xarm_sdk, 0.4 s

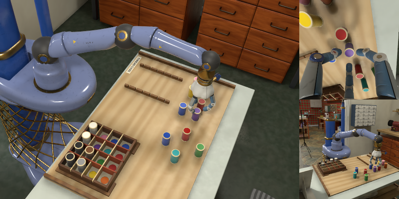R 684 137 91, 0 0 -100, 63 -77 0, 43, tips 0 -30 147, 26 14 146, -25 15 147. Base. Camera 849 -806 1172, -25 61 -75, 90 43 6
arm.set_servo_cartesian([683.6, 136.7, 91.0, 179.9, 0.2, 39.3])
arm.set_gripper_position(258)
arm.move_thumb(0.0, -29.9, 146.7)
arm.move_index(25.7, 14.4, 146.1)
arm.move_middle(-25.5, 14.7, 146.7)
base.move(0.0, 0.0, 0.0)

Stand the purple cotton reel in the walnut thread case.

arm.set_servo_cartesian([683.0, 137.4, 84.6, 179.8, 0.1, 39.4])
arm.set_gripper_position(260)
arm.move_thumb(0.0, -29.6, 146.8)
arm.move_index(25.8, 14.4, 146.1)
arm.move_middle(-25.6, 14.6, 146.8)
base.move(0.0, 0.1, 0.0)
